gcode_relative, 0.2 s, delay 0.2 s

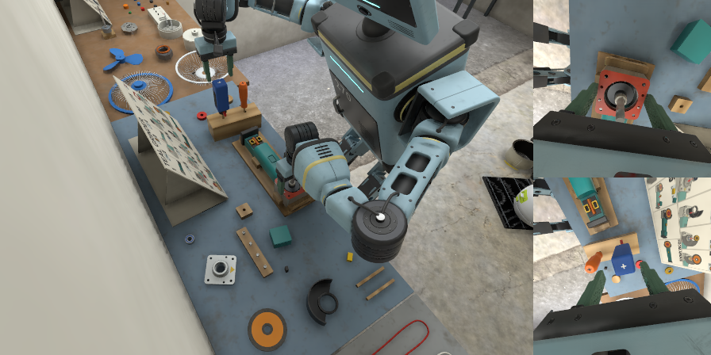R 453 -244 256, 0 0 -100, 100 4 0, 62. L 350 118 77, 0 0 -100, 99 15 0, 82. Base. Camera 660 586 861, -25 -54 -81, -92 39 3

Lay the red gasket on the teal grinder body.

T2 G91 G1 X0.6 Y0.1 Z-1.1 A0.0 B0.0 C0.0 S79.0
